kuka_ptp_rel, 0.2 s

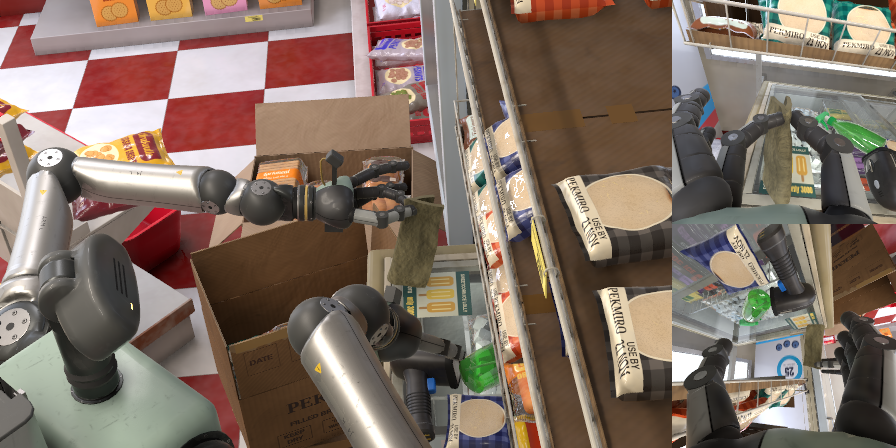R joints -12 115 68 141 -73 26 61, 413 -217 1007, 57 23 -79, -38 93 0, 122, tips 0 -71 145, 23 69 147, 0 69 147, -23 69 147. L joints 107 50 -105 114 -3 -15 -166, 660 10 995, 67 -73 -12, -73 -68 5, 2, tips 0 15 147, 23 -84 140, 0 -6 143, -23 -87 138. Torso joints 479. Camera -379 -1018 2109, 52 60 -61, 69 -71 -11

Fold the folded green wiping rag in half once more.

R: GRIP(121.8)
L: PTP_REL {A1 -0.90, A2 2.40, A3 -0.14, A4 -4.53, A5 2.19, A6 10.07, A7 -3.57}
L: GRIP(0.0)
L: SET_index({index_x 0.0, index_y -1.0, index_z -0.3})
L: SET_ring({ring_x 0.0, ring_y -1.0, ring_z 0.1})
